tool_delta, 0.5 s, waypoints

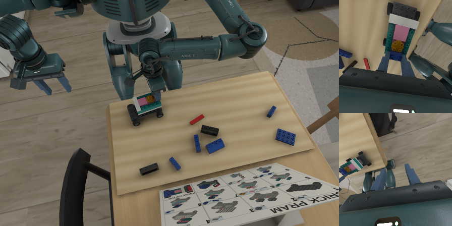R -368 511 393, 0 100 0, -99 0 -16, 50. L -78 641 460, 0 100 0, -36 0 93, 30. Base. Camera 752, -4 86 50, 100 4 0

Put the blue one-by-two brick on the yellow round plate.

L501500503500500500489 B500500500
